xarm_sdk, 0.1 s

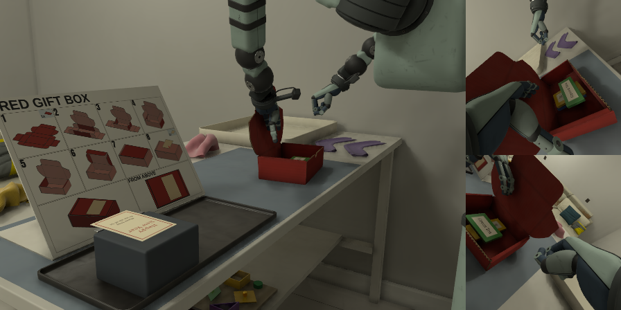R 508 -296 923, -7 16 -98, 85 53 3, 0, tips 29 55 86, 17 35 53, 4 34 54, -8 32 49. L 463 -25 906, -8 -17 -98, -62 78 -8, 81, tips 13 24 96, 18 -103 96, 3 -103 97, -11 -103 94. Base. Camera -275 858 1123, 70 -68 -23, -70 -72 1
right.set_servo_cartesian([507.5, -295.6, 922.9, 178.4, -10.1, 122.0])
right.set_gripper_position(0)
right.move_thumb(29.0, 54.5, 85.9)
right.move_index(17.4, 35.2, 53.3)
right.move_middle(4.4, 34.2, 54.2)
right.move_ring(-8.2, 31.6, 49.3)
left.set_servo_cartesian([463.5, -25.2, 905.6, -175.1, -9.8, -142.7])
left.set_gripper_position(850)
left.move_thumb(12.8, 23.7, 95.7)
left.move_index(17.7, -102.6, 96.2)
left.move_middle(3.3, -102.7, 97.2)
left.move_ring(-10.9, -103.4, 93.8)
base.move(0.0, 0.0, 0.0)

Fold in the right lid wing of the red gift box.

right.set_servo_cartesian([507.1, -296.4, 922.7, 178.4, -10.1, 122.0])
right.move_thumb(29.3, 54.8, 85.6)
right.move_index(17.2, 35.3, 53.8)
right.move_middle(4.4, 34.2, 54.0)
right.move_ring(-8.2, 31.6, 49.2)
left.set_servo_cartesian([471.6, 35.0, 914.0, -174.1, -11.8, -133.9])
left.move_thumb(12.9, 23.9, 95.7)
left.move_middle(3.4, -102.1, 97.2)
left.move_ring(-10.8, -104.2, 93.9)
base.move(0.0, -0.1, 0.0)
